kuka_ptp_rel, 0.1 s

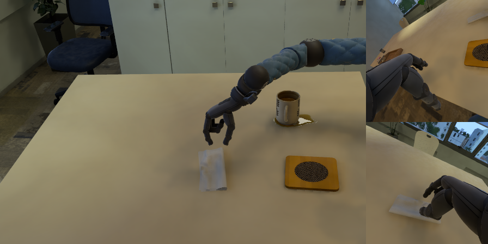R joints 87 56 -74 73 -127 69 -107, 668 -490 109, 23 16 -96, 66 -75 3, 16, tips 17 24 124, 25 69 125, 6 44 75, -13 40 67. L joints 91 5 -69 110 54 -116 89, 429 -42 174, 0 0 -100, -100 0 0, 96, tips 17 13 122, 29 -106 123, 6 -107 125, -18 -107 121. Torso joints 404. Camera 1383 420 926, -46 -70 -54, -80 59 -9

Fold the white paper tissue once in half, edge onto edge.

R: PTP_REL {A1 0.57, A2 1.31, A3 0.26, A4 3.74, A5 0.04, A6 2.21, A7 1.62}
R: GRIP(26.1)
R: SET_thumb({thumb_x 0.0, thumb_y -6.0, thumb_z 0.0})
R: SET_index({index_x 0.2, index_y 5.1, index_z 0.0})
